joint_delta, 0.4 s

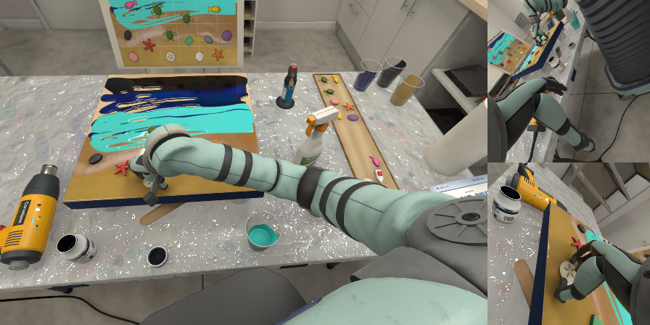R joints 43 17 -44 106 53 -98 57, 450 32 110, 0 0 -100, 80 60 0, 20, tips 13 16 90, 14 61 91, 6 37 58. L joints -21 68 21 90 139 -99 -53, 271 518 101, -7 -3 -100, -41 91 0, 81, tips 13 16 100, 18 -95 101, 3 -95 102. Torso joints 257. Base. Head -25 50. Camera 117 -30 612, 49 -27 -83, -42 -91 5

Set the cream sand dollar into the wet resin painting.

R500500500500500500500502t500498500i500501500m500500500 Lt500500500i500500500 B500500500 E501500
